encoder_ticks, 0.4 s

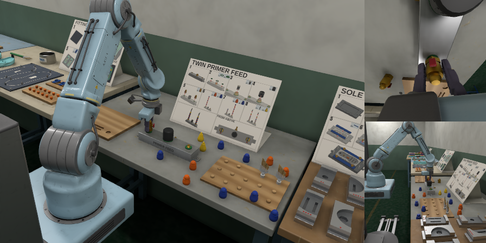R joints -22 38 -13 114 8 35 59, 517 98 61, 0 1 -100, -95 -31 0, 30. Torso joints 507. Base. Camera -341 -562 662, 76 45 -47, 54 -84 7
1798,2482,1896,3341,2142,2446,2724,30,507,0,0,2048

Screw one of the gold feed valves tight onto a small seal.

1765,2491,1840,3338,2202,2463,2853,21,507,0,0,2048
